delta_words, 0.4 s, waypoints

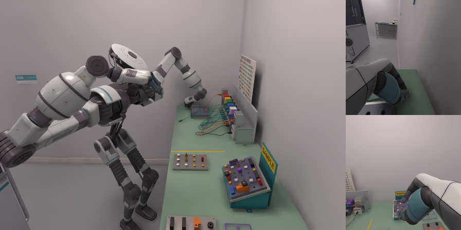R -89 262 862, 45 78 44, 86 -25 -43, 9, tips 21 37 153, 23 79 155, 9 54 92. L 135 760 1987, -1 81 59, 100 -4 8, 0, tips 23 -48 152, 25 -66 154, 9 -54 83. Base. Camera 786, -1 40 92, 100 4 0

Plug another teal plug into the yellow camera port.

R away 1 open 1t500500500i500501500m500500500 L left 20 down 2 away 3 tipaway 0t499502500i499496501m500500510 B500500500
